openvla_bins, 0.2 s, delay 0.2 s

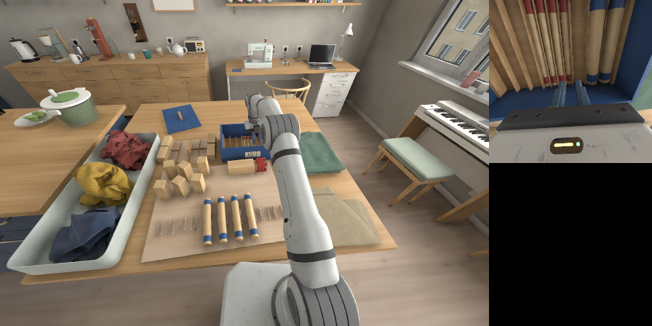R 69 -121 953, 12 74 66, 99 -16 1, 19. Base. Head 3 46. Camera 1542, 0 -70 -72

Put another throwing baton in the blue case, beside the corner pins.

120 139 105 124 90 97 120 128 128 128 128 128
